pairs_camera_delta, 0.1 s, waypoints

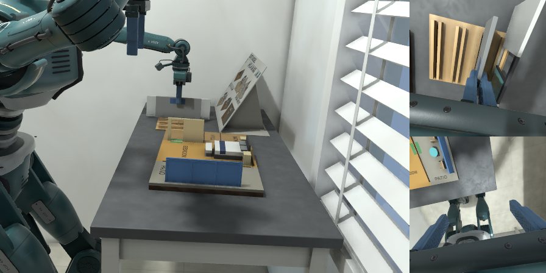R -146 -192 917, -7 95 31, 3 31 -95, 110. L -103 -143 1716, -7 95 31, -3 -31 95, 5. Base. Camera 487, 7 -95 -31

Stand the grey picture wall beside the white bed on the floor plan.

R: position x=+0 y=+1 z=+0 | L: position x=+4 y=-57 z=-19 rotation rx=+0.1 ry=+0.0 rz=+0.0 grip=-5 | base forward=+0 left=+0 turn_left=+0.0
